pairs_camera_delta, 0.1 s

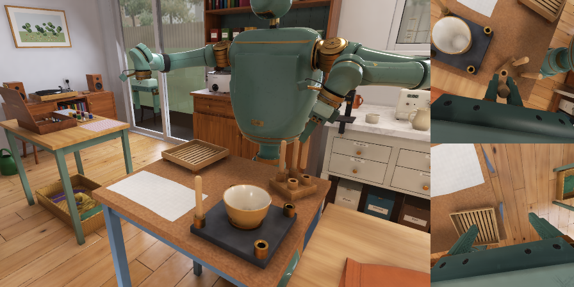R -290 -151 1077, 1 93 36, -81 -21 55, 110. L 268 -20 767, -36 79 50, 42 -34 84, 17. Base. Camera 1334, -1 -93 -36

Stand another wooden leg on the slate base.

R: position x=+0 y=+0 z=+0 | L: position x=-24 y=+15 z=-31 rotation rx=-0.6 ry=-7.0 rz=-2.7 grip=-17 | base forward=+0 left=+0 turn_left=+0.0
